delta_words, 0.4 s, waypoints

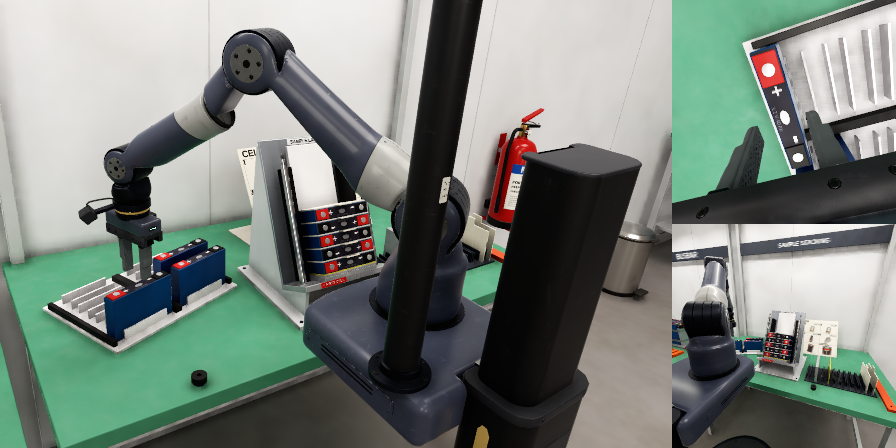R -359 559 989, 0 100 0, -84 0 54, 44. Base. Camera 704, 3 40 92, 100 -8 0

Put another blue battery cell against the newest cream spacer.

R right 1 down 54 away 1
